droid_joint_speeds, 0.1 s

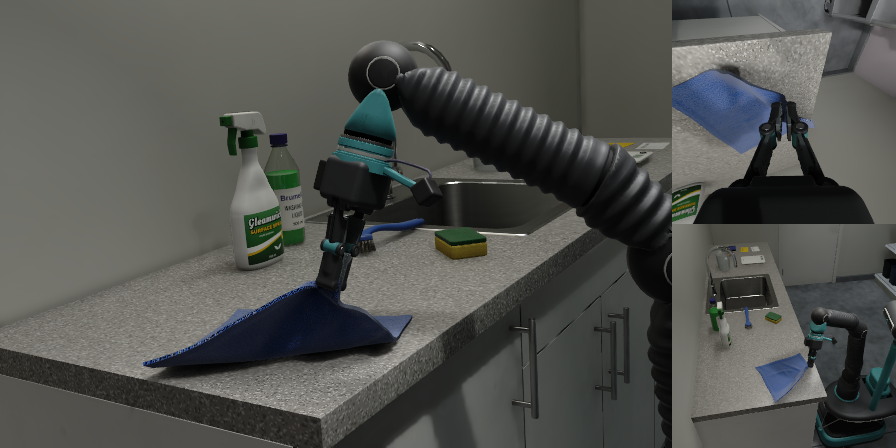R joints -26 2 59 10 102 30, 435 227 1021, 19 29 -94, -2 96 29, 4. Torso joints 141. Camera -111 993 1282, 56 -80 -21, -83 -56 -8

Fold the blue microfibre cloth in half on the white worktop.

[0.71, -0.22, 0.35, 0.70, -0.14, -0.48, 0.99, 0.000]
